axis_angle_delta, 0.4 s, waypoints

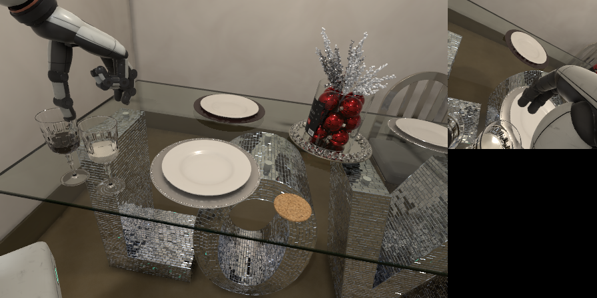R 354 259 1014, 0 0 -100, 93 36 0, 104, tips 21 4 177, 34 129 178, 9 129 178, -14 57 94, -30 56 85. Camera 260 -301 1251, 53 64 -55, 80 -59 9

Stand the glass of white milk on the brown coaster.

position: -0.6 0.0 -4.5; rotation: -0.02 -0.01 -1.00 20.6; gripper: 10.4; thumb: 0.0 0.0 0.0; index: 0.0 0.0 0.0; middle: 0.0 0.0 0.0; ring: 0.0 0.0 0.0; little: 0.0 0.0 0.0
